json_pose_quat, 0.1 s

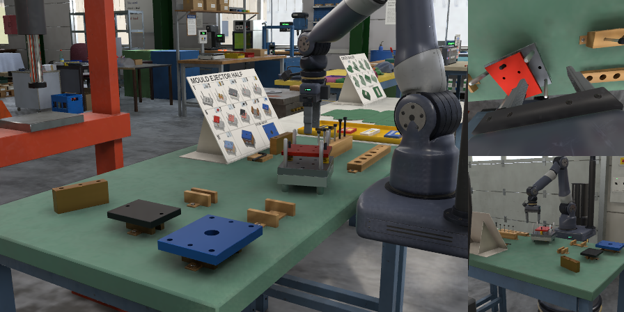R 386 -117 996, 0 0 -100, 18 -98 0, 83. Base. Camera -176 1190 1252, 52 -82 -23, -85 -53 -1
{"arm": {"position": [0.386, -0.117, 0.996], "rotation": [0.002, -0.996, -0.090, 0.001], "gripper": 0.083}, "base": [0.000, 0.000, 0.000]}

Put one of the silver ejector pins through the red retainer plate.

{"arm": {"position": [0.400, -0.165, 0.998], "rotation": [0.000, -0.998, -0.065, 0.001], "gripper": 0.047}}
